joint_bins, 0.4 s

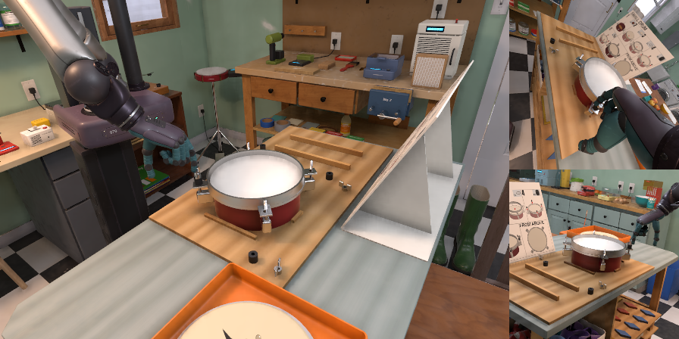R joints 62 33 49 116 22 33 -94, 453 -27 116, 0 0 -100, 55 84 0, 53, tips 15 0 124, 16 91 126, 6 44 74, -10 40 66, -21 39 59. Torso joints 755. Base. Camera 1039 -318 469, -64 58 -50, 69 72 -5

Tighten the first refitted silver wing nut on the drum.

121 130 125 123 126 128 133 150 128 128 128 127 130 128 128 128 128 128 128 128 128 128 128 128 128 128 128
